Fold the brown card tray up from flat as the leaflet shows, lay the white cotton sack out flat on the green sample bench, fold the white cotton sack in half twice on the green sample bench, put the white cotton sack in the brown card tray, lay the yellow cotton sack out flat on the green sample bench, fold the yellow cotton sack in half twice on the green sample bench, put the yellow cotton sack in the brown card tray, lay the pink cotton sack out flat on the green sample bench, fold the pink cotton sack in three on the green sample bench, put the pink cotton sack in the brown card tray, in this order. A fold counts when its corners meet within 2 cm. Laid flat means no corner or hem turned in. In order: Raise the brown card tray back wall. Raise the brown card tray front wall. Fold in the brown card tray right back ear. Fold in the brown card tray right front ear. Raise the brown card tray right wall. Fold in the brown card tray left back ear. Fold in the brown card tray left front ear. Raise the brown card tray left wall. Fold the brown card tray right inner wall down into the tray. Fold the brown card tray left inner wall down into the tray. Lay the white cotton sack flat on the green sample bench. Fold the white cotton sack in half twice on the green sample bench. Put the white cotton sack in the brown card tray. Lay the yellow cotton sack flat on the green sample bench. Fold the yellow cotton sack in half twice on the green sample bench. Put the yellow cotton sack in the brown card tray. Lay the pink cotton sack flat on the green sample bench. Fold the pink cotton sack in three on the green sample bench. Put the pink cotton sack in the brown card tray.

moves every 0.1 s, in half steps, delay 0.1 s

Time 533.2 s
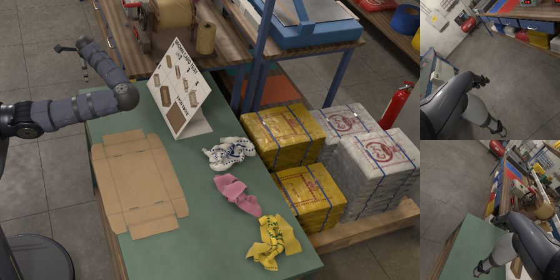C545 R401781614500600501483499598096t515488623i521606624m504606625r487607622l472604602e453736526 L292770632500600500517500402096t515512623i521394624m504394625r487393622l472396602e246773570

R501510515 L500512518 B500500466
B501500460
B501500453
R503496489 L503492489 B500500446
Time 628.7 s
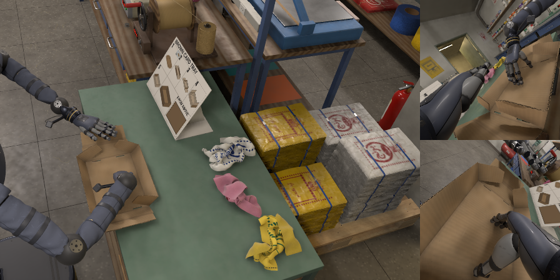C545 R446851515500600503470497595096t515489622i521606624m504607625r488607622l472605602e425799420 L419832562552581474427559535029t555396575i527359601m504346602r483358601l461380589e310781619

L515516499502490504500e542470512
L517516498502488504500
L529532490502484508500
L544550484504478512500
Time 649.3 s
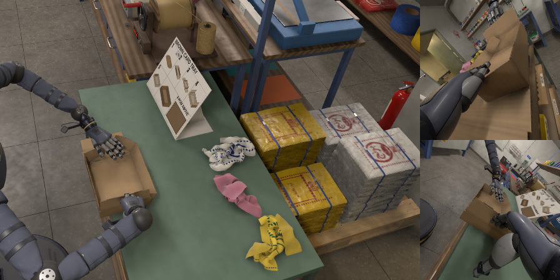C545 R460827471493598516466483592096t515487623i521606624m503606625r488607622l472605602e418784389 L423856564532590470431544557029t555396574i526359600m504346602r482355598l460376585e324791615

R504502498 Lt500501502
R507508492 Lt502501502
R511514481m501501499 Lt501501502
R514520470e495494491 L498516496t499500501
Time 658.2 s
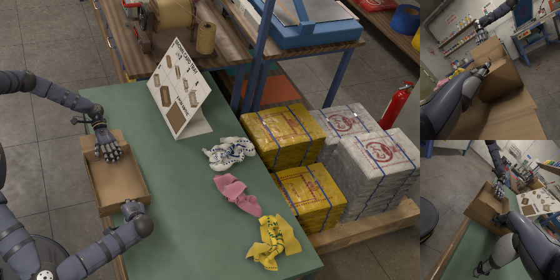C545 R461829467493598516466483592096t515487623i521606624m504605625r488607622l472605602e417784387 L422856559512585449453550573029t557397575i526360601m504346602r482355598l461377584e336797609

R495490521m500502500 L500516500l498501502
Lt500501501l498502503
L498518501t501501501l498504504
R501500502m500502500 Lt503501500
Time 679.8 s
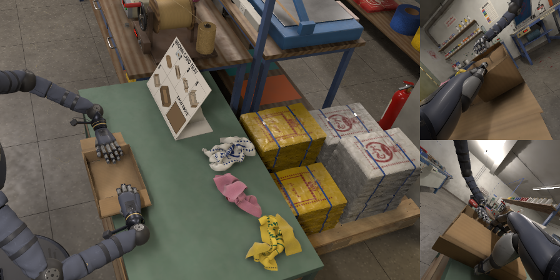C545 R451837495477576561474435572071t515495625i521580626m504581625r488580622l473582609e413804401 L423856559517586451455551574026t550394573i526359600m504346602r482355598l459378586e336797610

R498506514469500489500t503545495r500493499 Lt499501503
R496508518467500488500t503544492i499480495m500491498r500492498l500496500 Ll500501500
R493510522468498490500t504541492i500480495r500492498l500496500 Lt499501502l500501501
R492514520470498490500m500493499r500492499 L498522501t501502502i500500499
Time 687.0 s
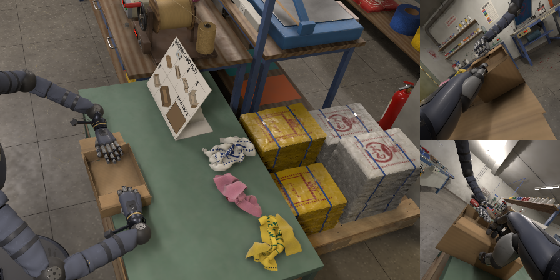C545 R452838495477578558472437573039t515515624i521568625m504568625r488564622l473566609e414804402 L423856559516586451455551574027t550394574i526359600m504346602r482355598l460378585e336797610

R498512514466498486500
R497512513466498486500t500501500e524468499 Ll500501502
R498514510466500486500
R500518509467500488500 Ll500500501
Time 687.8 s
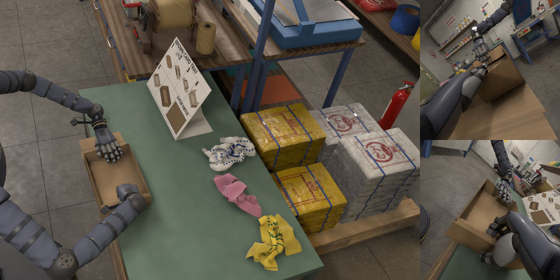C545 R451845497493599516463483591042t515516624i521573626m504573625r488572622l473573610e423793405 L423856559516586451455550574027t550395574i526359600m504346602r482355598l460377585e336797610

R504512498496500500500i500503500m500504500r500505499 Ll500502502
R502508499i500503499r500503500 Lt501501501i501495494
Rt500499500 Ll499500500
hold
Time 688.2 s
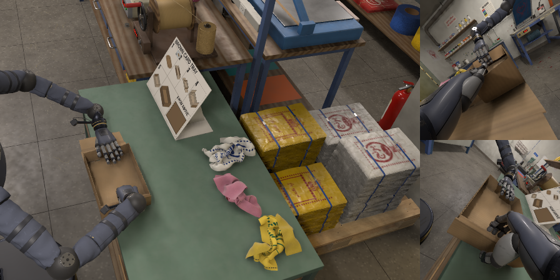C545 R452847497494599513463486592046t515517624i521578625m504579625r488578621l473579609e423793405 L423856559516586451455550574026t550394574i526361602m504346602r482355598l461378586e336797610

Ll499500500
R503502501t500505500i500496501r500495500l500496500 Li500497496l499500500
R504502500
R505504497503500501500t500505500i500501500r500495500l500496500
R506504495t500504500i500502500r500501500l500496500 Ll500501500
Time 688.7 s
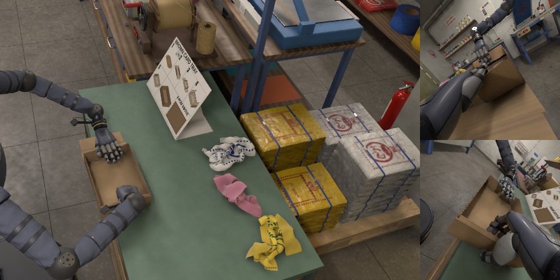C545 R452847497494599513463486592043t515520624i521577626m504579625r488576622l473577609e423793405 L423856559516586451455550574026t550394574i526360601m504346602r482355598l460376584e336797610

R508504489504502503500t500504500l500496500 Ll500501501
R508504489505502502500l500496500 Ll500501501
R509504491t500503500l500496500 Ll500501501
R509504491504500503500t500503500l500501500 Lt501502503
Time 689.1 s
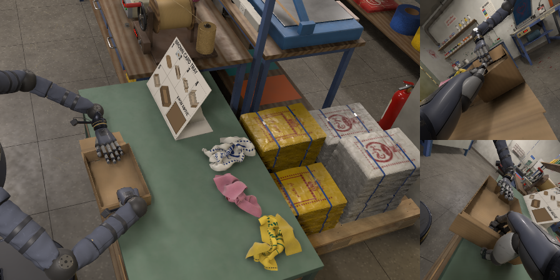C545 R452848495493598516464482591040t515524624i521579626m504579625r488578622l473573609e422794404 L423856559516586451455550574026t550394573i526360601m504346602r482355598l460377584e337797610

R509504491504500503500t500503500 Ll499501501
R507504492503500501500t500503500
R505502493t500503500l499500500
R505500497501502502500t500503500r500499499l499500500 Ll500501501
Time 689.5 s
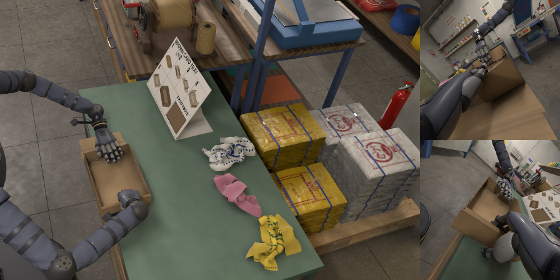C545 R453848493492598518463480591036t515528624i521579626m504579625r488578622l473575609e422794403 L423856559516586451455550574027t550394574i526360601m504346602r482355598l460377585e337797610

R504500500t499503500
Rl500500499 Ll500501502
R503502501500500500500t500502500r500499500l500499500 Ll500501502
Rt500502500r500500501l500499500 Ll500501501
R503502501495500498500t500502500r500500501l500499500 Ll500501500
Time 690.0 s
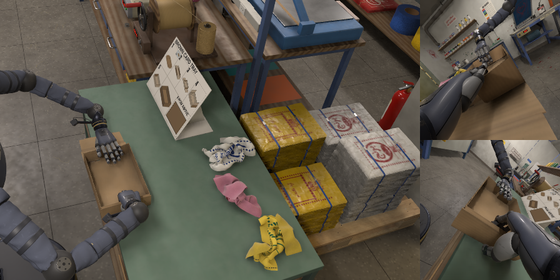C545 R453848493491598519464479591032t515532624i521579626m504579625r488579621l473577609e421795403 L423856559516586451455550574027t550395574i526360601m504346602r482355598l460377585e337797610

R502504504486500494500t500503500r500499500 Ll500501501
R500506504480500492500r500499499
R501506506478500491500t500503500
R501506506475500490500 Ll499501501
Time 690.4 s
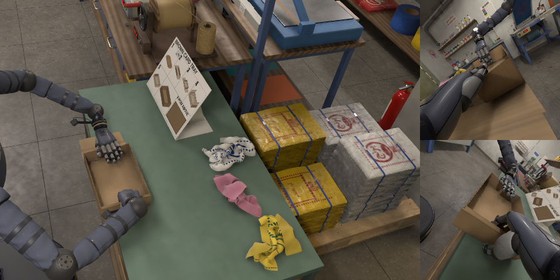C545 R453849493495599510463489592030t515535624i521579626m504579625r488579622l473576609e423793404 L423856559516586451455550574027t550395574i526360601m504346602r482355598l460377585e337797610

R500508504472500489500t500502500e521480519
R500508504472500489500t500503500
R501508506475500490500
R502512504475500490500t500503500
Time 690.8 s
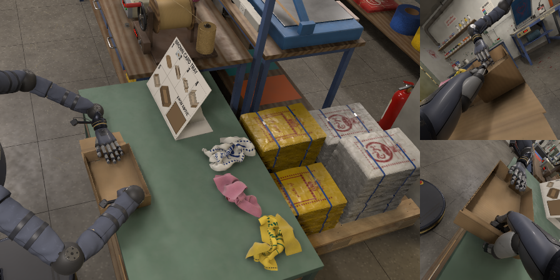C545 R453849493503600491463509592027t515537624i521579626m504579625r488579621l473576609e427789408 L423856559516586451455550574027t550395574i526359601m504346602r482355598l460378586e337797610

R503516501478500493500t500503500 Lt501501502
R504518498484500495500t500501499i500498500m500499500 Ll501500500
R504520495t502519492i500490499m500495499r500498500l500499500
Rt504534482i499481497m500491498r500496500l500498500
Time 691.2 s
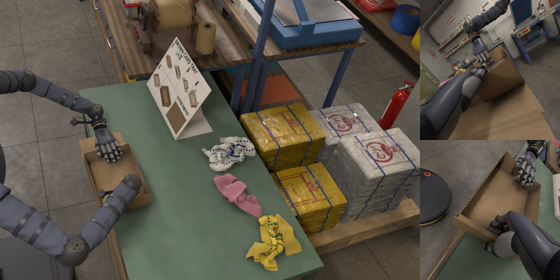C545 R453849494508597478464523590026t515538625i521578625m504579625r488578621l473576609e430788413 L423856559516586451455550574026t550394574i526359601m504346602r482355598l460378585e337797610

Rt506541475i499477495m500489497r500494499
Rt505536477m500491498r500494499
Rt505531480i500486496m500494499r500495499l500497500 Lt501502502l500500501
Rt505530481r500496500
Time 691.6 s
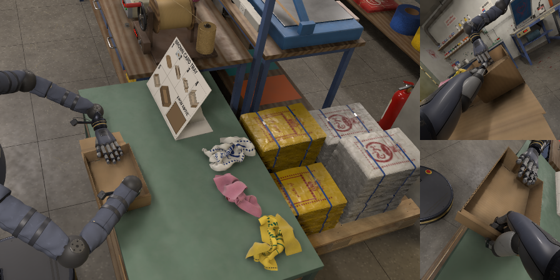C545 R454849492509597477464525590005t516548621i521567623m504569623r488572620l473574609e430788412 L423856559516586451455550574027t551394574i526359601m504346602r482355598l460377585e337797610

Rr500496500l500497500
Rm500496499l500500501 Lt502502502l499501501
R496512506501500502500 L498520501t501501502l499502502
R498512505507500505500 L496512502
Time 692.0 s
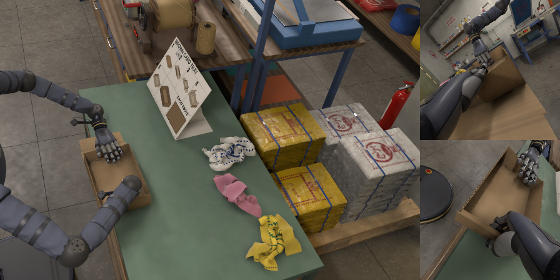C545 R454849492509597477464525590005t516548621i521567623m504569623r488569621l473571609e430787412 L423856559517586451455550574027t550395574i526359601m504346602r482355598l460375584e337797610

R499512503515498508500r500497500 L496504502t500501501l499502502
R500510500526500511500 L496490502502498504500t500501500
R501508497534500514500t504529482m500495498l500499499 L497476504504498503500t499500499
R503508492537500515500i499483495m500493498r501494498 L499464503503498501500t502499499l500498498
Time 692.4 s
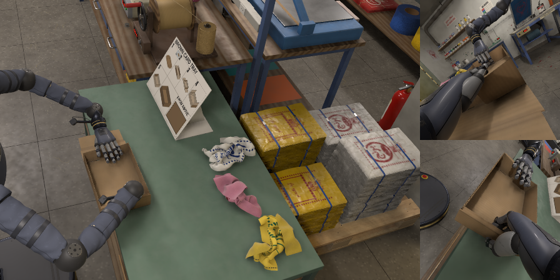C545 R454850493504599488463512592004t516550620i521568624m504570624r487570621l473572610e428789409 L423855560516587453454549574028t550396576i526359601m504346602r482355598l460379588e335796611

R504506491535500516500t503526484m500492497r501493498l500498499 L501458502503498501500
R504502491531502513500t503525485i499481494m500491497l500498500 L508452498506502499500t504500500
R504500494524502508500 L517442494511506499500t503501500l500498497
R501500497513502504500t502522487i500478493r500494498l500500501 L529428485513510498500t499500500l500498497e534456514
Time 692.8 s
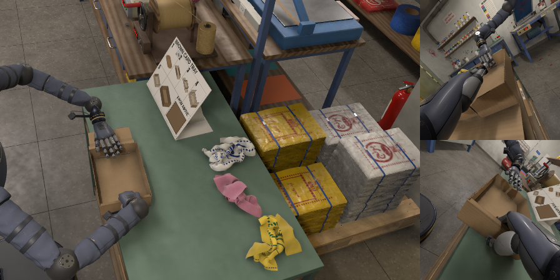C545 R454850492493599514463485592003t517553619i521571625m504570624r488569621l473570609e422794404 L423846560516588456454546576028t554395575i526359601m504346602r482355598l460378586e334791614

R500500500504500503500r500497499l500501500 L534424483514512497500t496498500
L531436486514512497500t499500500l500498498
L521456489510508497500t502501500
R498500501t500522487 L509478495t505502500
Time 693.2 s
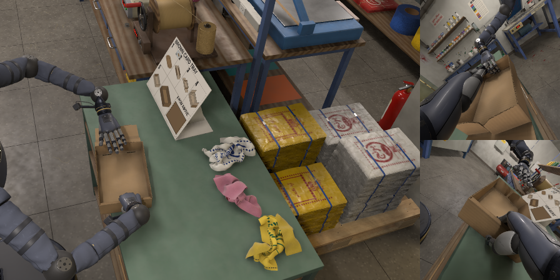C545 R455850492491598518464480591002t518552620i521570625m504569624r488568621l473570609e421795403 L430831557515592464461539584028t554395575i526359600m504346602r482355598l460378586e341782616

L500494500t499499500l500499498
Lt499500500
Rt499521487m501491496r500496499 Lt499500500l500501500
Ll500501501
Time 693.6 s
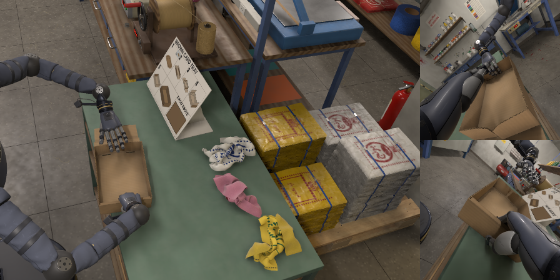C545 R454850492491598518464480591002t517552620i521570625m504569624r488568621l473571609e421795403 L431828557515593465463538585028t555396575i526359600m504346602r482355598l460376584e343781616

Lt501500500
R499498498t499520488
R498498496
hold
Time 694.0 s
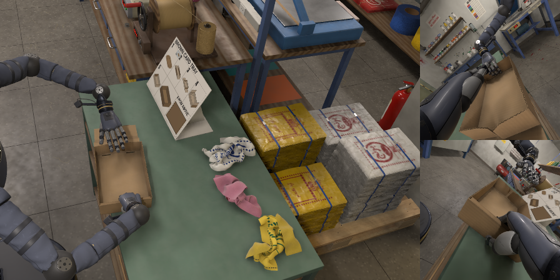C545 R454850492491598518464480591002t517552620i521570625m504569624r487568621l473571609e421795403 L431828557515593465463538585029t556396575i526359600m504346602r482355598l460377585e343781616

Lt501500500
hold
Lm500498498
Lt504503501i500499499m500499498
Lt518519512i498508508m500503504r501502503l500500501
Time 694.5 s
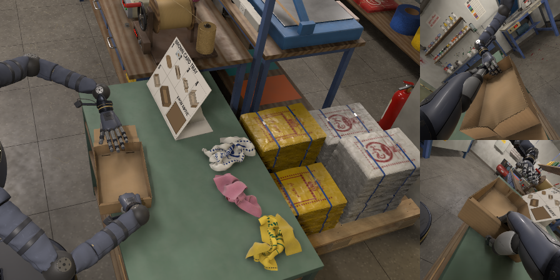C545 R454850491491598518464480591002t517552620i521570625m504569624r487568621l473571609e421795402 L431828557515593465463538585029t557397574i526359600m504346602r482355598l460377585e343781616

Lt520548530i496518516m500518515r502512511l502503504
Lt498575544i496529520m500534520r504519516l505508509
Lt455589539i497521514m500541517r504530519l509514513
Lt445569521i498513507r503518511l509515513
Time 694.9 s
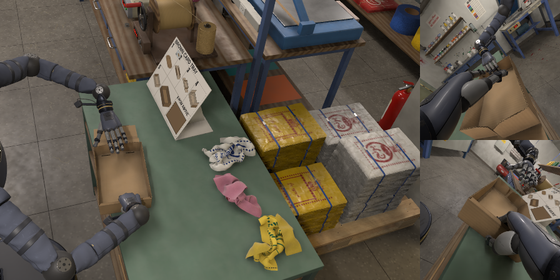C545 R454850491491598518464480591002t517552620i521570625m504569624r487568621l473571609e421795402 L431828557515593465463538585054t576440604i523377616m504365618r484367608l462380589e343781616

Lt458536505i499509504m500513502r502515507
Rt498520489m500490495r501495498 Lt483518497r501509503l503505504
Lt490508498
L511498490503502501500
